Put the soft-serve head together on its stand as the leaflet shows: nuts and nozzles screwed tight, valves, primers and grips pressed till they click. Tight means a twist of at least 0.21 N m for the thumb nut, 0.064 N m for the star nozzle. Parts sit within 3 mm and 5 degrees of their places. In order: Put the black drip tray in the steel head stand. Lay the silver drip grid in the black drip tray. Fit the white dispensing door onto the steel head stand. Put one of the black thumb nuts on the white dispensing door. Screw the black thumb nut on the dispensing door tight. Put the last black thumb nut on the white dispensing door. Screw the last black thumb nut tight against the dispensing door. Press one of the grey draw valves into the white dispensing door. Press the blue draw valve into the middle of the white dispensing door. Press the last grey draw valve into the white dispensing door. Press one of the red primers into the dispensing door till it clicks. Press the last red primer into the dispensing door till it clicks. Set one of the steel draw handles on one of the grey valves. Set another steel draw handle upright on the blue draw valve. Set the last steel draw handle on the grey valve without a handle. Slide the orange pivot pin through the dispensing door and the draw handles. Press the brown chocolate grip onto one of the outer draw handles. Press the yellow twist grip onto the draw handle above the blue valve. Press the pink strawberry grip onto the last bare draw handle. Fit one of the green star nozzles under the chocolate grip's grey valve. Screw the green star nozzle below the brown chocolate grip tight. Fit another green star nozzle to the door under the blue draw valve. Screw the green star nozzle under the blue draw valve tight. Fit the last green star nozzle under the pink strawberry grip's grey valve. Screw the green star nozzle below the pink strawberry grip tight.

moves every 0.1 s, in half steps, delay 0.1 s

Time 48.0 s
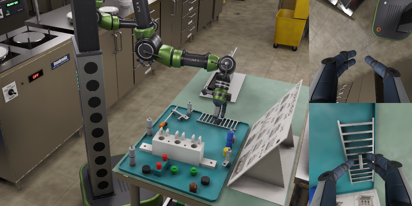C532 R568716565504600508543491590030t500476645i512523647m488523646e492647599 L486721722519598507408520467020t500519645i512482647m488482647e414641697

Rt500505500i500495500m500495500
hold
Rt500505500i500495500
Rt500505500i500494500m500495500
Rt500505500i500494500m500495500
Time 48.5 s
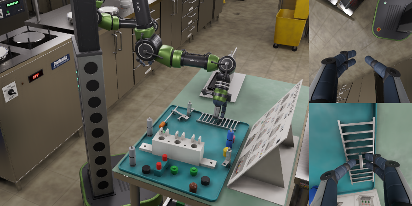C532 R568716564504600508543491590020t500481645i512518647m488518646e492647599 L486721722519598507408520467020t500519645i512482647m488482647e414641697

Rt500505500i500494500m500495500
Rt500505500i500494500m500495500
Rt500504500i500494500m500495500
Rt500504500i500497500m500495500
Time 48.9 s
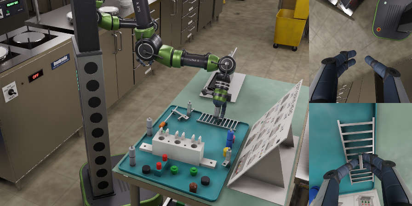C532 R568716565504600509543491590008t500487645i512512647m488513647e492647599 L486721722519598507408520467020t500519645i512482647m488482647e414641697

Rt500504500i500500499m500495500
Rt500503499i500495498m500497499
Rt500511495i500488495m500491496
R498496502t500518490i500482492m500485492
R498486502t500520488i500481491m500484491
R498472500t500520489m500484492
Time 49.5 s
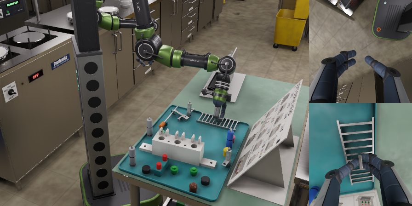C532 R568716565503600509543491590002t500490645i512509647m488510646e492647599 L487721722519598507408520467020t500519645i512482647m488482647e414641697

R500454500
R500454500
R500466500
hold
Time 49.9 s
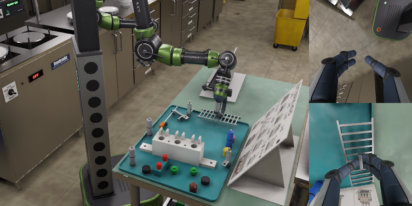C532 R569709565504600509543491590002t500490644i512509647m488510646e491647600 L487721722519598507408520467020t500519645i512482647m488482647e414641697

hold
hold
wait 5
R498476502
R497450506498500500500
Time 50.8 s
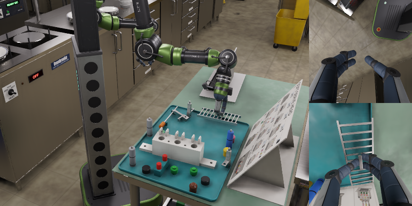C532 R569708565504600509543491590002t500490644i512509647m488510646e491647600 L487721722519598507408520467020t500519645i512482647m488482647e414641697

R497422516497492495500
R494404531494484491500
R493392560489468482500
R495386586485456473500
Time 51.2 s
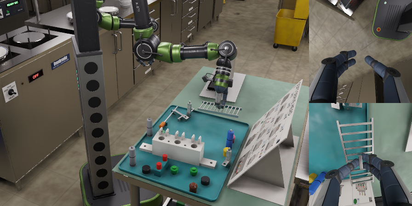C532 R569698567505600507540491591002t500490644i512509647m488510646e489647601 L487721722518598507408520467020t500519645i512482647m488482647e414641697

R496394613483444471500
R497406628483438472500
R497422640485434481500
R498436648487430492500
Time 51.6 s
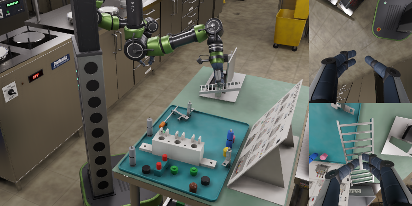C532 R569680584520598501510497599002t500490644i512509647m488510646e476648603 L486721722519598507408520467020t500519645i512482647m488482647e414641698

R500450657488430498500
R502460661490428498500
R503474663490428498500
R503486663490426498500
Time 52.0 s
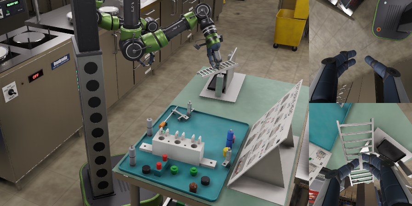C532 R569670610523597502470506595002t500490644i512509647m488510646e473648601 L486721722519598507408520467020t500519645i512482647m488482647e414641698

R510504660488428500500
R521524656487430502500
R533554644484432511500
R543582625482436521500
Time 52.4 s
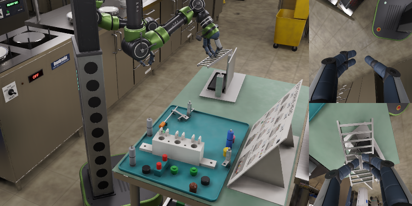C532 R570670637522597504434512574002t500490644i512509647m488510646e479648603 L486721722519598507408520467020t500519645i512482647m488482647e414641698

R550608594479442525500
R551622564481450525500
R547622535489466518500
R538610515494482509500
